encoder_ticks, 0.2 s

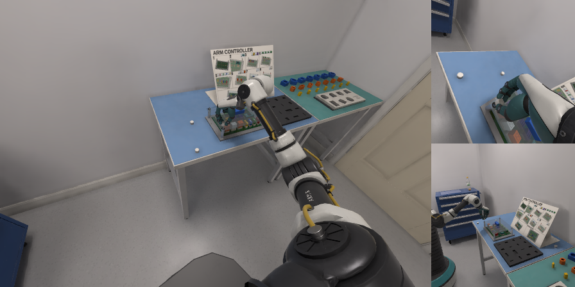R joints 35 49 94 62 -84 -17, 550 -448 105, 0 0 -100, 92 38 0, 9, tips 16 34 124, 24 58 125, 7 59 125, -11 42 56, -22 42 51. Torso joints 221. Base. Head -36 40. Camera 135 -55 574, 51 -45 -73, -58 -81 9
2448,2608,3119,2754,1097,1859,9,16,34,124,24,58,125,7,59,125,-11,42,56,-22,42,51,221,0,0,2048,1640,2502

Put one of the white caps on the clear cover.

2438,2609,3115,2754,1109,1853,0,18,58,114,22,46,120,6,46,119,-11,43,56,-22,42,51,221,0,0,2048,1640,2502
